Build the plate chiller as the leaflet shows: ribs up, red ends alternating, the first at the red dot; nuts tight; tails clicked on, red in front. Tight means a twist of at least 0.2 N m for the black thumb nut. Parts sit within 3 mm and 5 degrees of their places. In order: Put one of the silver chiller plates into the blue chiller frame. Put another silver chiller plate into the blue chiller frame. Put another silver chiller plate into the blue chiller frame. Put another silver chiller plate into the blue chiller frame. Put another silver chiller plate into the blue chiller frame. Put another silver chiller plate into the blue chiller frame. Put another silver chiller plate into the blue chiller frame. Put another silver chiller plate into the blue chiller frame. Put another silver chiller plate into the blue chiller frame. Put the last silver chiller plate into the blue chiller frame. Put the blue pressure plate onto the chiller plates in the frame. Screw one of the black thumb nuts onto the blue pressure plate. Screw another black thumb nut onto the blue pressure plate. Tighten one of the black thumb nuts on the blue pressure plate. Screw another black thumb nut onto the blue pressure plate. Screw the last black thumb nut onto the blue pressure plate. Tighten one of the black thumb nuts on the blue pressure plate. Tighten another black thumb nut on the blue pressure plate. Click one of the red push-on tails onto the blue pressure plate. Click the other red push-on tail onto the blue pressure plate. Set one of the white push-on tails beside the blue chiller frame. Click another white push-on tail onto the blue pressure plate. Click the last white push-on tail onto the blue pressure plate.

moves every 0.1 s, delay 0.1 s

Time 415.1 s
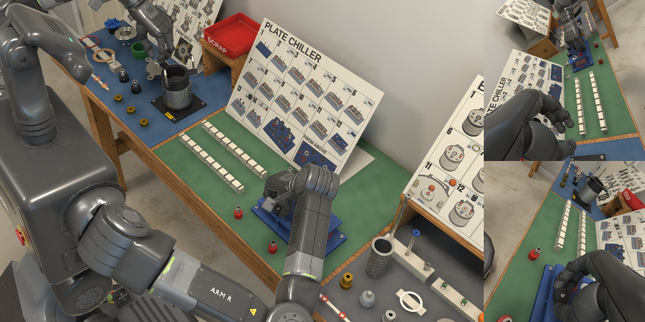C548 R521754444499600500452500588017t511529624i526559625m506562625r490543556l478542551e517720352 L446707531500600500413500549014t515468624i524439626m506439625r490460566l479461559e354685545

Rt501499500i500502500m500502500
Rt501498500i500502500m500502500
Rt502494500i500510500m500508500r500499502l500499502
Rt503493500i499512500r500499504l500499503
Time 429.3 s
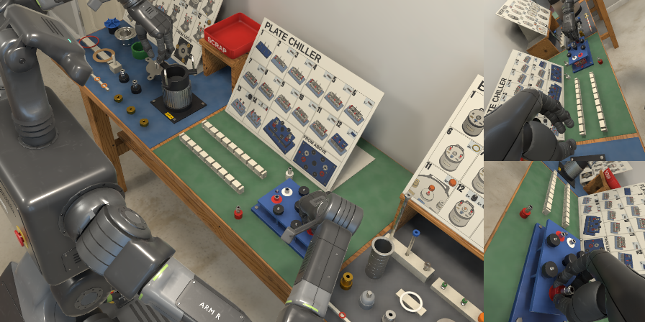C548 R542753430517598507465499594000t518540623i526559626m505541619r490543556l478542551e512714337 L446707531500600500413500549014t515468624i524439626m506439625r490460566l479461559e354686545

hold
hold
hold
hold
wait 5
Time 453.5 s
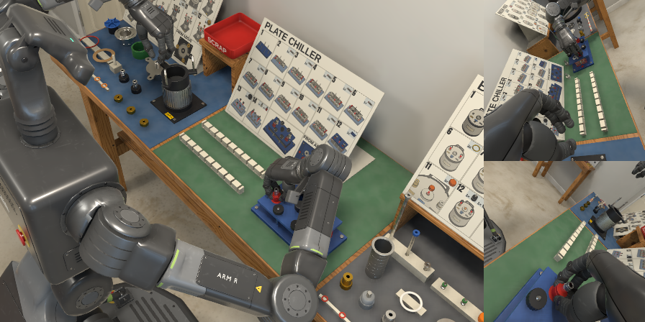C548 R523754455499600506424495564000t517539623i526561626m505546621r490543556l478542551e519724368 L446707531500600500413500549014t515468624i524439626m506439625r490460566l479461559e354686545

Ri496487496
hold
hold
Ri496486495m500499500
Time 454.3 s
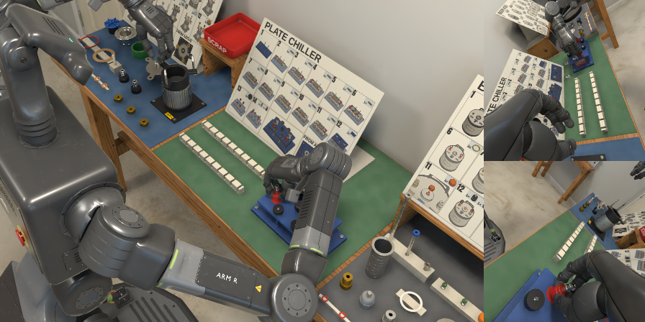C548 R523753455499600507424495564000t517541623i526560626m505544620r490543556l478542551e520723369 L446707531500600500413500549014t515468624i524439626m506439625r490460566l479461559e354686545

hold
hold
hold
hold
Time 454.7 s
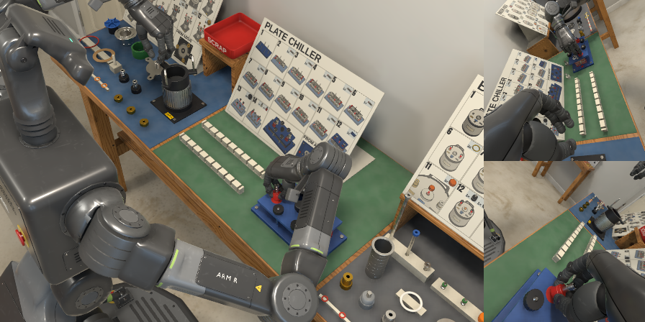C548 R523753455499600507424495564000t518541622i526560626m505543620r490543556l478542551e520723369 L446707531500600500413500549014t515468624i524439626m506439625r490460566l479461559e354686545

hold
hold
hold
hold
hold
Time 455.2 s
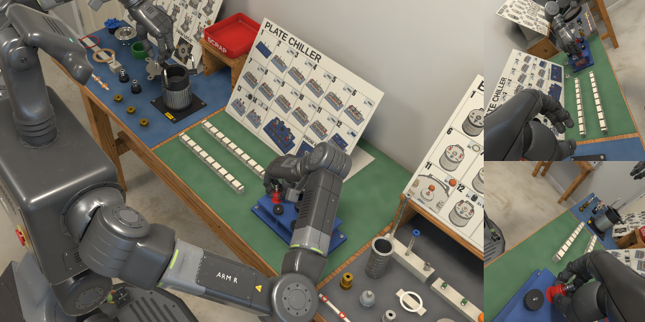C548 R523753455499600507424495564000t518541622i526560626m505543620r490543556l478542551e520723369 L446707531500600500413500549014t515468624i524439626m506439625r490460566l479461559e354686545

hold
hold
hold
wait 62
R494507499497499501500t499510497i497490497m501505502r500500502l501499501
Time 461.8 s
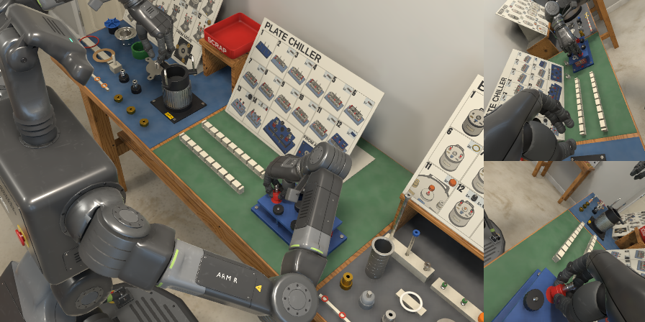C548 R523753455499600507424495564000t518541622i526561626m505543620r490543556l478542551e520723369 L446707531500600500413500549014t515468624i524439626m506439625r490460566l479461559e354686545

R493506498496499500500t499500500i498497499m500508503r500499504l501499503
R492505498495499500500t499495501i499500499m500511503r500499505l501499504
R492504498495499501500t499492501i499503499m500514504r500498505l501499504
R493503498496499501500t498487501i499507499m501519503r500499504l501499504
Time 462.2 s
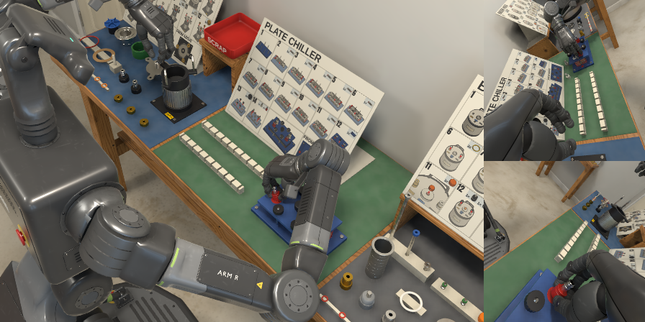C548 R522753455500600501423499563008t517534624i526563626m505552622r490541561l478540555e520723371 L446707531500600500413500549014t515468624i524439626m506439625r490460566l479461559e354686545

Rt498489501i498508500m501518503r500499504l501499504
Ri499506500m501511501
Rt500497500i499502500
Rr500500501
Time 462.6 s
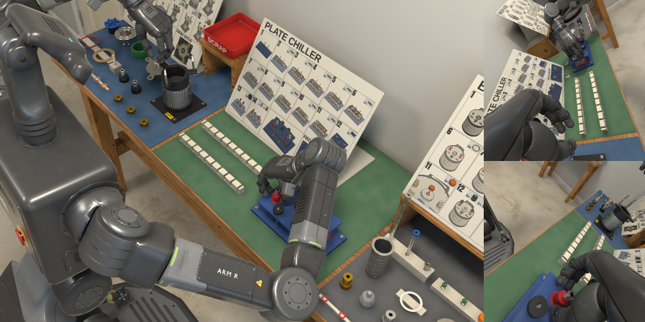C548 R520754454499600499423500563031t515524625i524570625m506569625r490540565l479539559e520723371 L445707531500600500413500549014t515468624i524439626m506439625r490460566l479461559e354686545

hold
hold
R501498500
R502498500
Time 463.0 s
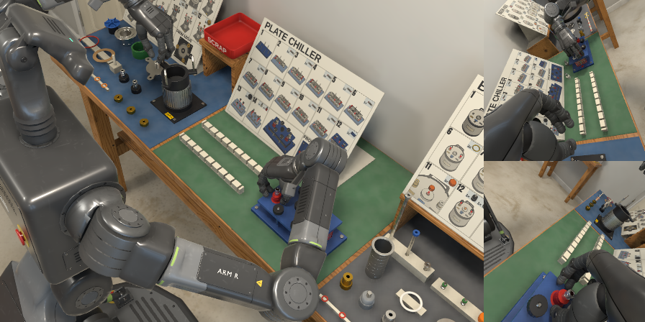C548 R521754454499600499423500563030t515524624i524570625m506570625r490540566l479539559e520723371 L446707531500600500413500549014t515468624i524439626m506439625r490460566l479461559e354686545

R502498500
hold
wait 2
Rt500504500i500495500m500496500
hold
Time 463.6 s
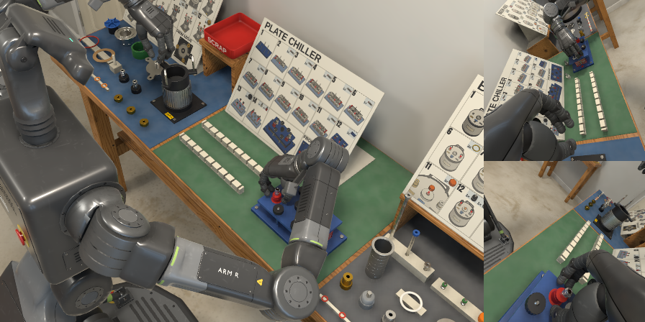C548 R521753455499600499423500563030t515524624i524569625m506570625r490540566l479539559e520723372 L446707531500600500413500549014t515468624i524439626m506439625r490460566l479461559e354686545

Rt500504500i500495500m500496500
Rt500504500i500494500m500496500
Ri500495500m500496500
Rt499503500i500494500m500496500
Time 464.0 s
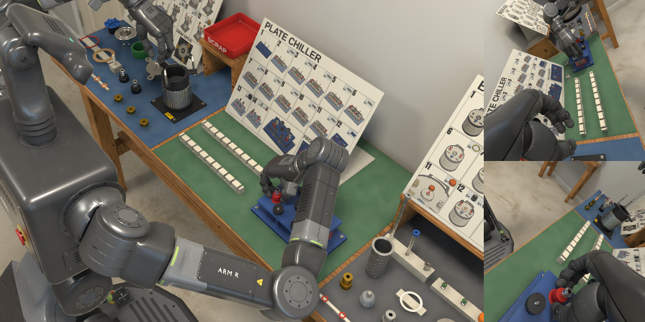C548 R521753455499600499423500563019t516529624i524562626m506564625r490540566l479539559e520723372 L446707531500600500413500549014t515468624i524439626m506439625r490460566l479461559e354686545

Rt499504500i500494499m500496500
Rt500499500i500499499m500496500
Rm500496500
Rm500496500
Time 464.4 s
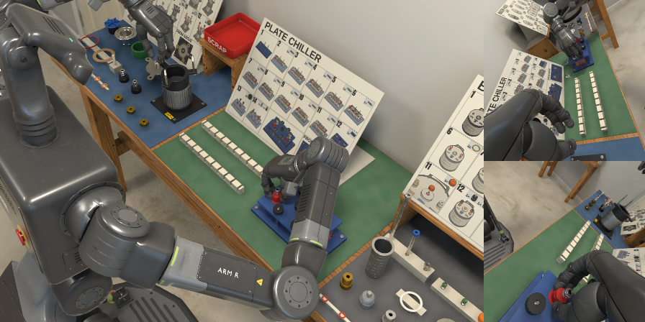C548 R521753455499600499423500563015t515529625i524560625m506560625r490540566l479539559e520723372 L446707531500600500413500549014t515468624i524439626m506439625r490460566l479461559e354686545

Rt500506499i499498500m500500499
Rt501514497i499494499m500497498r500500498l500500498
Rt501518495i499492498m500495497r500500497
Rt501515495l501500497
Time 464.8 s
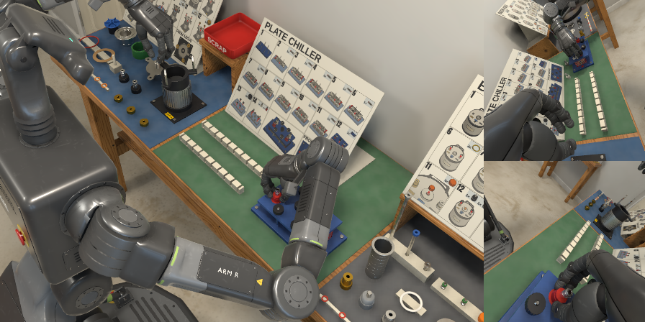C548 R521753455499600499423500563013t515532624i524560626m506559625r490540565l479539558e520723372 L446707531500600500413500549014t515468624i524439626m506439625r490460566l479461559e354686545

Rt501514496i498491497m500493497r500500497
Rr500500497l501501498
Rl500500498
R499500499r500500497l500500498
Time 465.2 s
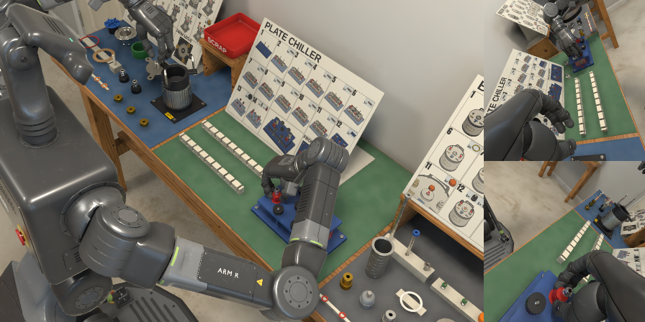C548 R521753455499600499423500563012t515532624i524559625m506559625r491540561l479540555e520723372 L446707531500600500413500549014t515468624i524439626m506439625r490460566l479461559e354686545

R499501499
R499502499r499501497l500501498
R499503499t502516495l500501498
R499503500t502518494i498491497m499492497
R499504500t502520493i498490496r500501498l500501498
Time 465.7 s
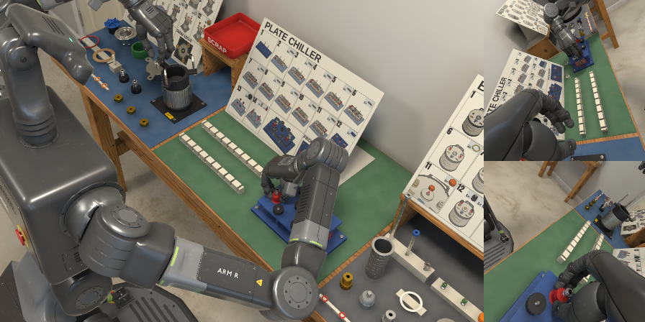C548 R521754455499600499423500563012t514532624i524558625m506558624r490541558l479541552e520723371 L446707531500600500413500549014t515468624i524439626m506439625r490460566l479461559e354686545

R499504499t503521492i498489496m499491496
R499504499r500501499
Rm500492497r500502499
hold
R499504500
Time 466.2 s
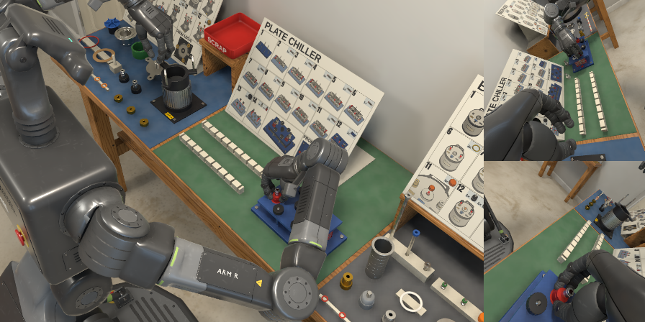C548 R521754455499600500423500563011t515532624i524558625m506557624r490543555l478541551e520723371 L446707531500600500413500549014t515468624i524439626m506439625r490460566l479461559e354686545

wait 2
R499502499
R499500499
R499499500
R499498500
R499498500
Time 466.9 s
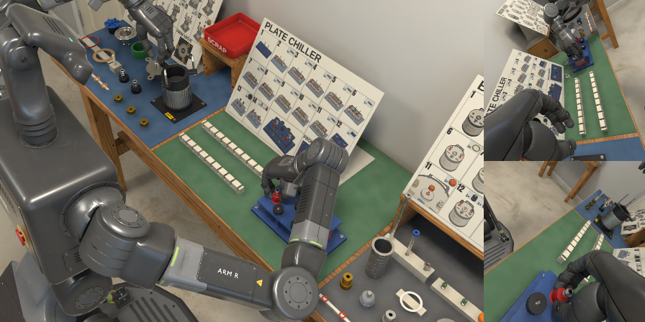C548 R521754455499600499423500563011t515532624i524558625m506557625r490543555l478541551e520723372 L446707531500600500413500549014t515468624i524439626m506439625r490460566l479461559e354686545

hold
R499498500t502519494i498490496m500494497
Rt502521493i497489496m500493496
hold
R499497500
R499495500
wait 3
R499497500t501511497i499494498m500496498
R499498500t501500500i500501500m500499500
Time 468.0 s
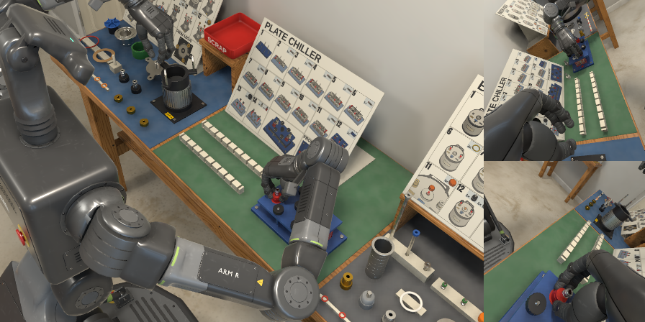C548 R521754455499600499422500563012t514531624i524558625m506558625r490543555l478541551e520723372 L446707531500600500413500549014t515468624i524439626m506439625r490460566l479461559e354686545

R499499500t500499500m500501500
Rt500499500i500502500m500502500
Rt500499500i500502500m500503500
R500497499t500499500i500503500m500504500
R500485499t500493499i500509500m500510500r500498504l500500502
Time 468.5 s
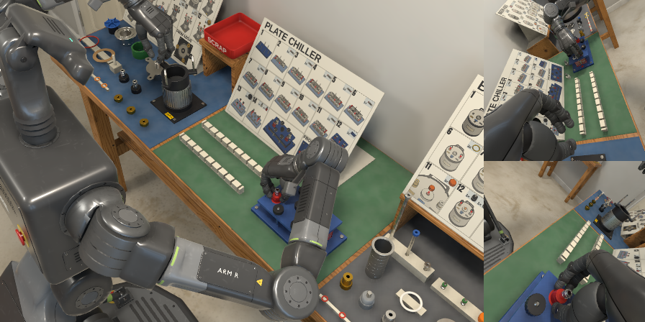C548 R521754455499600499423500563017t515528625i524561625m506560625r490543555l478541551e520723372 L446707531500600500413500549014t515468624i524439626m506439625r490460566l479461559e354686545

R502472499t500491499i500510500m500510500l500499503
R508462501500499500500t500494500r500498507l501498506
R517462505500497500500t501499500r500500504l500499503
R532474511500494500500r500500503
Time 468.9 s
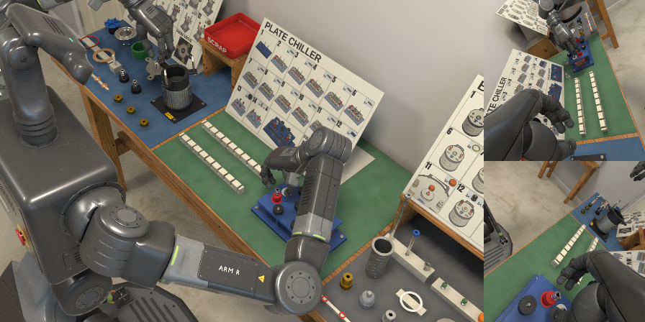C548 R524742455499600499422500562035t514521624i524571625m506570625r490541561l479540555e523717376 L446707531500600500413500549014t515468624i524439626m506439625r490460566l479461559e354686545

R543492516500492500500m501501500r500500502l500500502
R545511517500492499500
R541524515501493499500r500500502
R532533510501495499500r500500502l500500502
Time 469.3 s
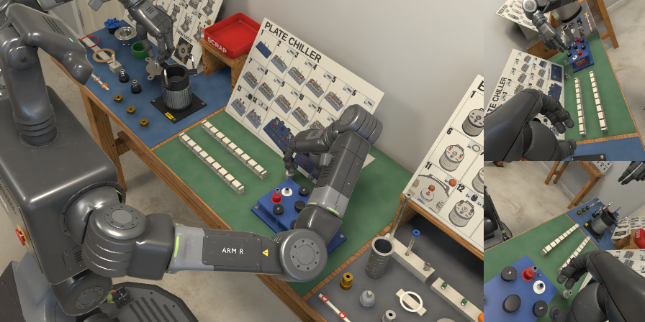C548 R540741462499600499416499554034t515522624i524571625m507571625r490541564l478540557e524711392 L446707531500600500413500549014t515468624i524439626m506439625r490460566l479461559e354686545

R521535506500496499500
R512529503r500499501
R507519502r500499501
R503510500l501499501
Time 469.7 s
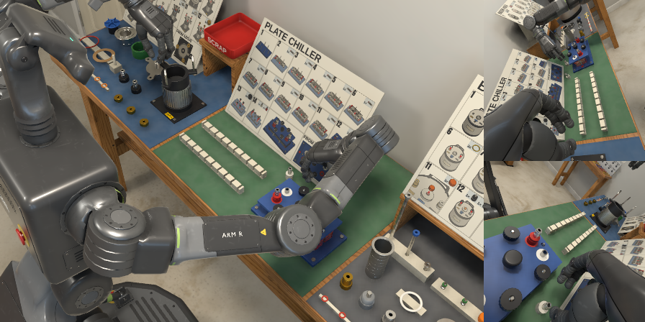C548 R549754465499600500413499550034t515522624i524571625m507571625r490541566l478540559e522711400 L446707531500600500413500549014t515468624i524439626m506439625r490460566l479461559e354686545

R500505499
hold
R500500499
hold
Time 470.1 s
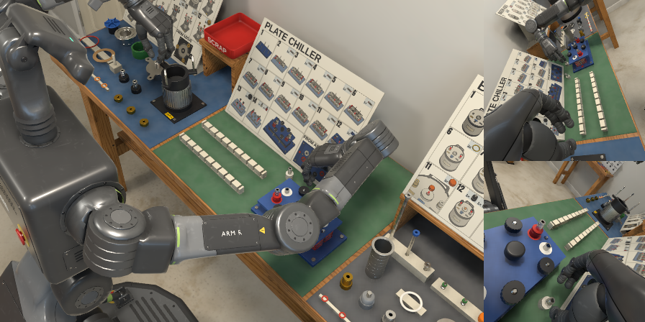C548 R549756465500600500413500550034t515522624i524571625m507571625r490540566l479539560e522712400 L446707531500600500413500549014t515468624i524439626m506439625r490460566l479461559e354686545

hold
R500509499501499499500
R501518499501498499500
R500522498
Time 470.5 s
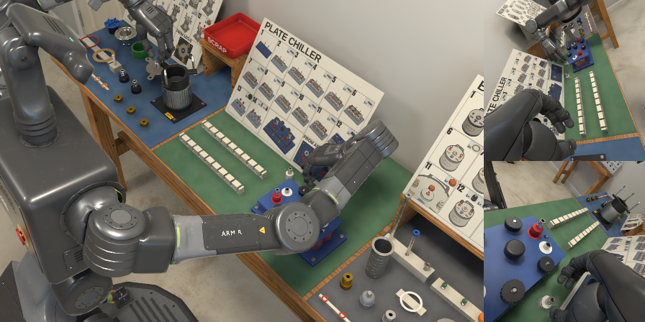C548 R549759465500600500413500549034t515522624i524571625m507571625r490540566l479539560e521713400 L446707531500600500413500549014t515468624i524439626m506439625r490460566l479461559e354686545

R500519498
R500517498
R500514498
R500509499
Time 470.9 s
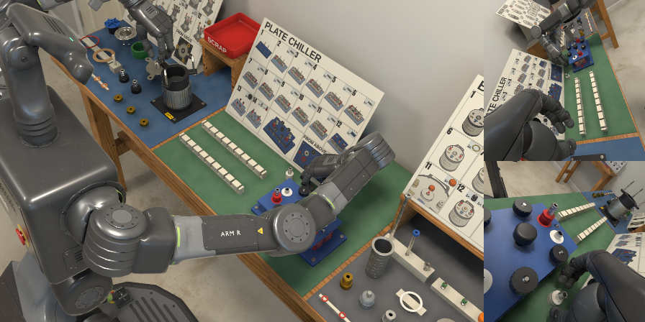C548 R550767465500600500413500549034t515522624i524571625m507571625r490540566l479539560e520715402 L446707531500600500413500549014t515468624i524439626m506439625r490460566l479461559e354686545

R500505499
hold
hold
hold
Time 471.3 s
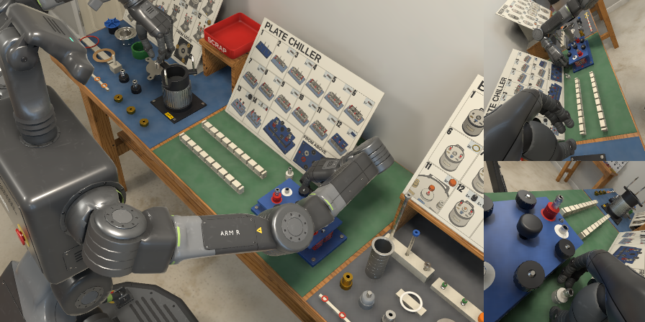C548 R550769465500600500413500549034t515522624i524571625m507571625r490540566l479539560e520716402 L446707531500600500413500549014t515468624i524439626m506439625r490460566l479461559e354686545

Rt500504500i500495500m500496500
hold
Ri500495500m500496500
Rt500503501i500494500m500496501
Ri500495500m500496501
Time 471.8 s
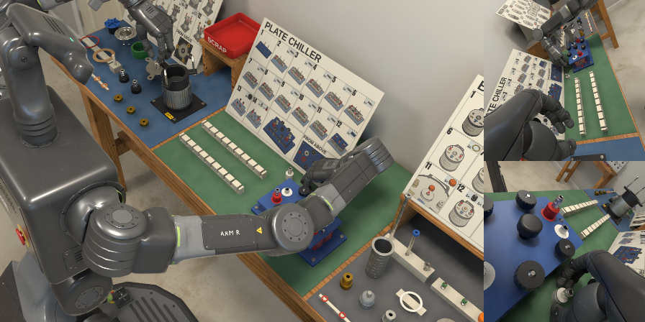C548 R550769465500600500413500549025t515526624i524565626m507567625r490540566l479539560e520716402 L446707531500600500413500549014t515468624i524439626m506439625r490460566l479461559e354686545

Rt500503500i500494500m500495500
Rt500505500i500494500m500494500
Rt499506500i500494500m500494500
Ri500494500m500494500
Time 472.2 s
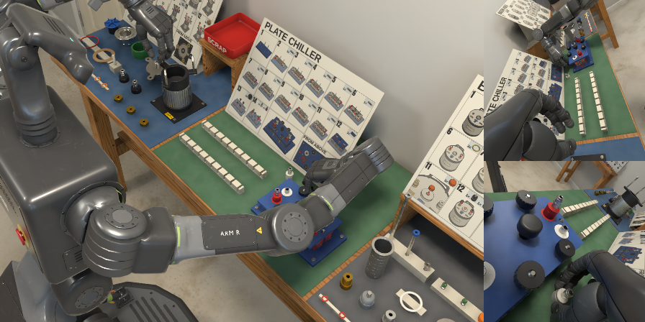C548 R550769465500600500413500549015t515530625i524559626m507561626r490540566l479539560e520716402 L446707531500600500413500549014t515468624i524439626m506439625r490460566l479461559e354686545

Rt500502499i500498499m500498499
Rt501510496i499495497m499495497r500500499l500501499
Rt502519493i498492496m499492495r500500497l500500497
Rt503524492i497490496m499490495l501500497
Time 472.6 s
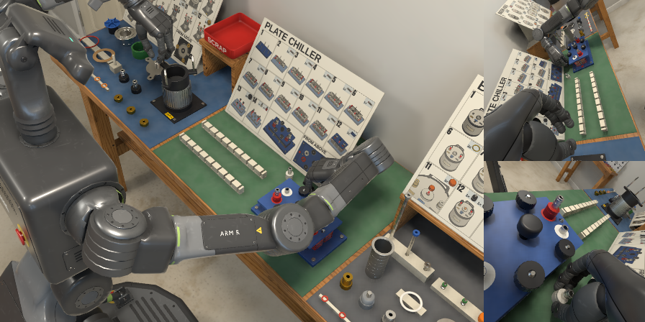C548 R550769465500600500413500549012t515531624i524557625m506559625r490540565l479539559e520716402 L446707531500600500413500549014t515468624i524439626m506439625r490460566l479461559e354686545

Rt502522493r500500497l501500497
Rt502521493i498489496r500500497l501501497
Rr500500497
Rr500500497l500500498
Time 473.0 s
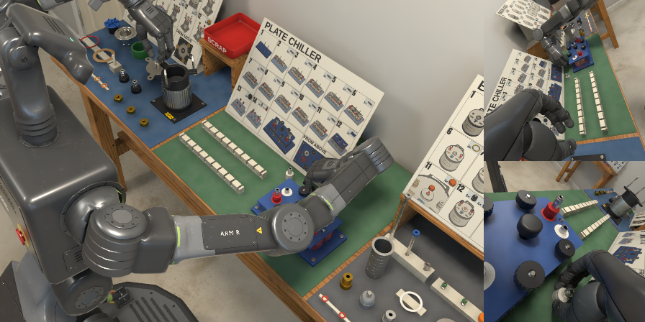C548 R550769465500600500413500549011t515532624i524558625m506559625r491540561l479540555e520716402 L446707531500600500413500549014t515468624i524439626m506439625r490460566l479461559e354686545

Rr500500497l500500498
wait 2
Ri497489496r499501498l500501498
hold
R499491499e503495497
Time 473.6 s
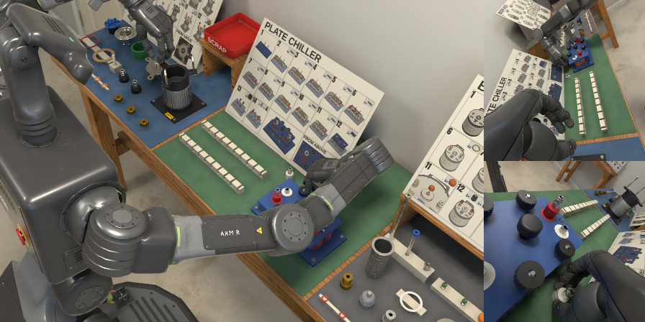C548 R550769465500600500413500549011t515532624i524557625m506559625r490540558l479540552e520716402 L446707531500600500413500549014t515468624i524439626m506439625r490460566l479461559e354686545

R497478499500501500500r500501499l500501499
R495462498500505500500
R490451497500509500500
R486452495500514500500r500502499
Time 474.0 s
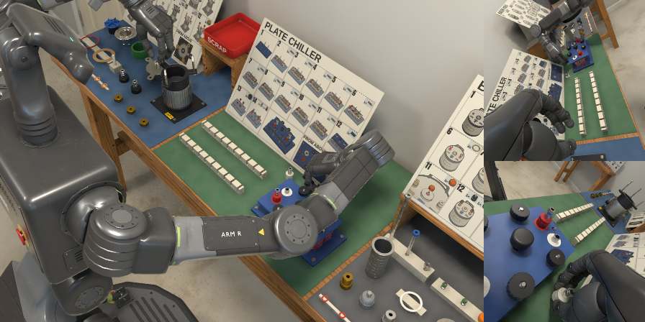C548 R548758465501600500415500553011t515532624i524557625m506559625r490541557l478542551e523713395 L446707531500600499413500549014t515468624i524439626m506439625r490460566l479461559e354686545

R481463494500518501500
R478477494500520501500
R478490495500520501500e500508467
R479498495501520501500
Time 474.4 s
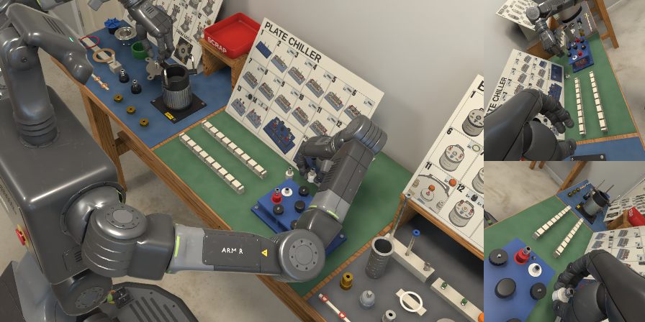C548 R540745463501600500431501572011t515532624i524557625m506559625r490543556l478542551e524716382 L446707531500600500413500549014t515468624i524439626m506439625r490460566l479461559e354686545

R478501494500520501500
R479503494500520501500
R481507494500518500500
R485509495500514500500
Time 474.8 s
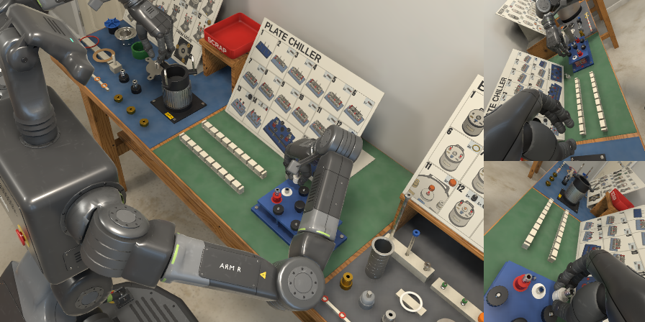C548 R532746461500600500454500589011t515532624i524557625m506559625r490543556l478542551e522719370 L446707531500600500413500549014t515468624i524439626m506439625r490460566l479461559e354686545

R490508497501509501500
R495506499501505501500
R498505499500502500500
hold
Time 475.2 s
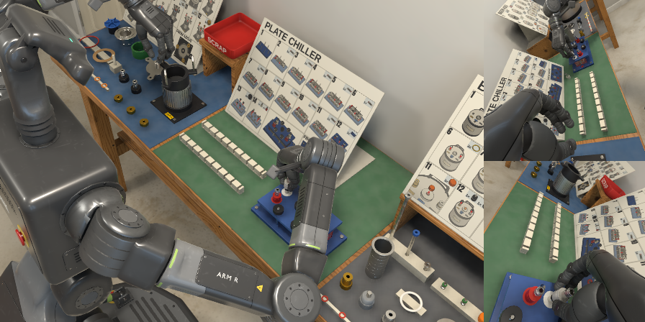C548 R528749460500600500465500594011t515532624i524557625m506559625r490543556l478542551e521721367 L446707531500600500413500549014t515468624i524439626m506439625r490460566l479461559e354686545

hold
R499499499
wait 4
R499501499501500500500
R499503499502500500500
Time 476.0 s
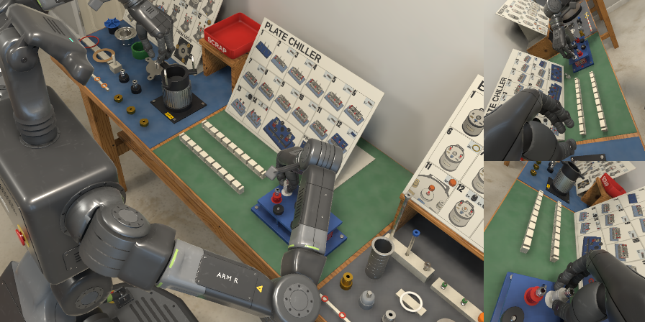C548 R528750460500600500465500594011t515532624i524557625m506559625r490543556l478542551e520722367 L446707531500600500413500549014t515468624i524439626m506439625r490460566l479461559e354686545

R500504499502500500500
R500502500
hold
R499500499
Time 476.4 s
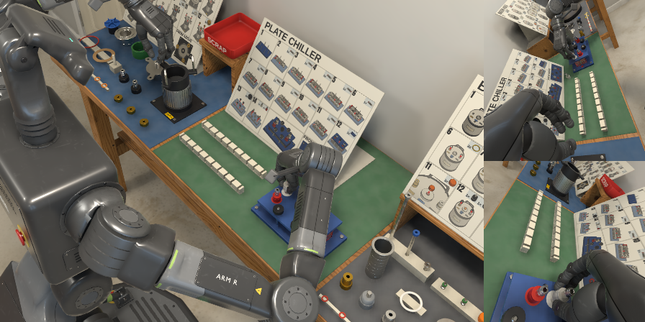C548 R528752461500600502465498594011t515532624i524557625m506559625r490543556l478542551e520722366 L446707531500600500413500549014t515468624i524439626m506439625r490460566l479461559e354686545

hold
R499501498
hold
R500501497
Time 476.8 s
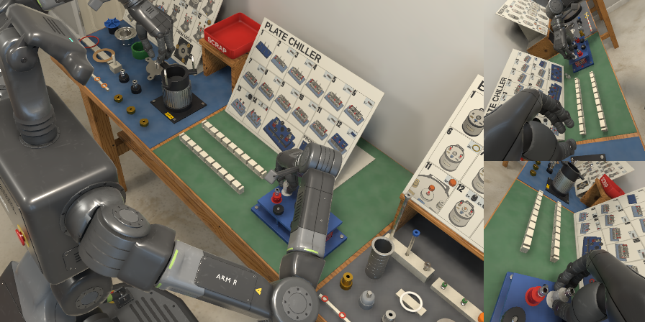C548 R528752461500600502465498594011t515532624i524557625m506559625r490543556l478542551e520722366 L446707531500600500413500549014t515468624i524439626m506439625r490460566l479461559e354686545

R501501498
R501502499
hold
R499503499
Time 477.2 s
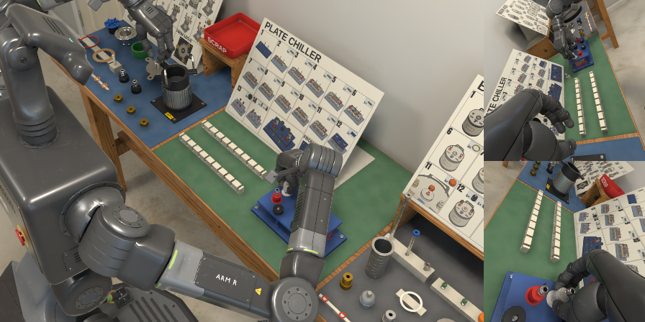C548 R528752460500600502465498594011t515532624i524557625m506559625r490543556l478542551e520723366 L446707531500600500413500549014t515468624i524439626m506439625r490460566l479461559e354686545

R499505499
R500506499
R500499499500500500500
hold
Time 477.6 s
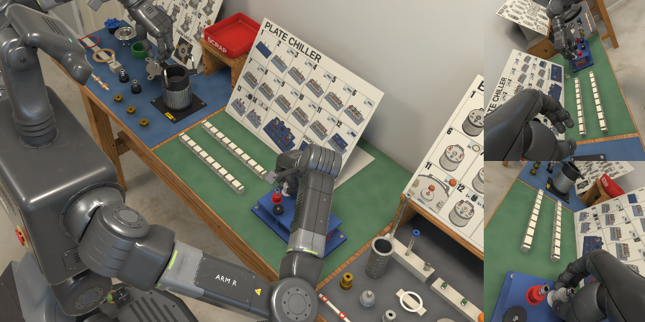C548 R528753460500600502465498594011t515532624i524557625m506559625r490543556l478542551e520723366 L446707531500600500413500549014t515468624i524439626m506439625r490460566l479461559e354686545

Rt503520493i497488495m500491496
hold
hold
hold
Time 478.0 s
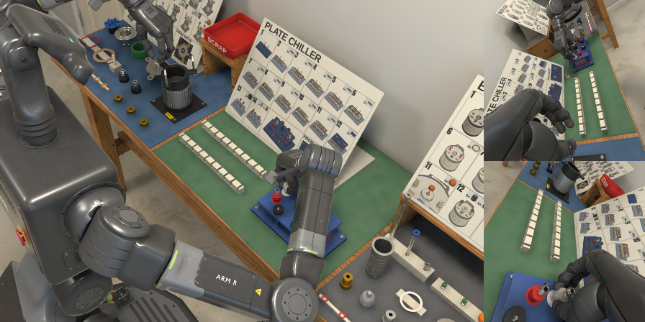C548 R528752460500600502465498594011t515532624i524557625m506559625r490543556l478542551e520723366 L446707531500600500413500549014t515468624i524439626m506439625r490460566l479461559e354686545

hold
R499497500
R499494500
R499493500
R500493499
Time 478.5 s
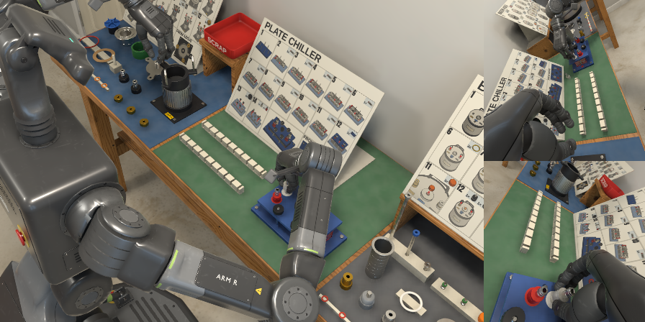C548 R528750461500600502465498594011t515532624i524557625m506559625r490543556l478542551e520722366 L446707531500600500413500549014t515468624i524439626m506439625r490460566l479461559e354686545

hold
hold
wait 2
R499501498501500500500
R499503498502500500500
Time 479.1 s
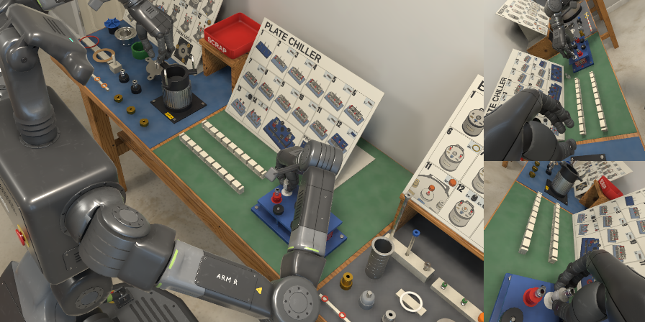C548 R528750461500600502465498594011t515532624i524557625m506559625r490543556l478542551e520722366 L446707531500600500413500549014t515468624i524439626m506439625r490460566l479461559e354686545

R499504498502500500500
R500503498502500499500
R500502499
R500501500501500500500
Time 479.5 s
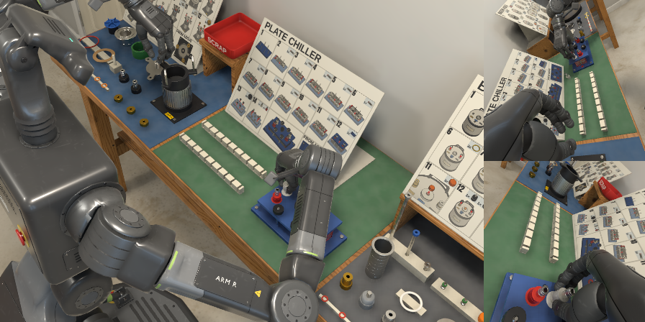C548 R528751460501600505465496594011t515532624i524557625m506559625r490543556l478542551e519723364 L446707531500600500413500549014t515468624i524439626m506439625r490460566l479461559e354686545

R499501500
R498500499
hold
R499500498
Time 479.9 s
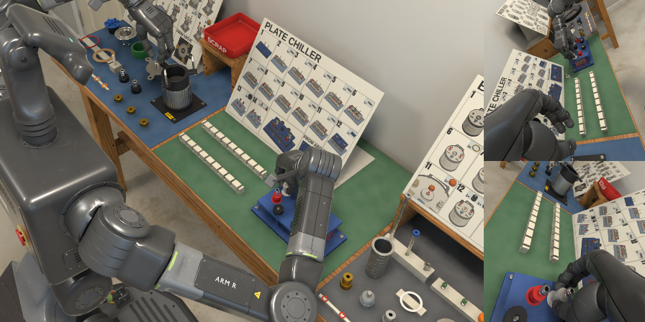C548 R528752460500600505465495594011t515532624i524557625m506559625r490543556l478542551e519723364 L446707531500600500413500549014t515468624i524439626m506439625r490460566l479461559e354686545

R500500497
R501500497
R502499499
R502500500
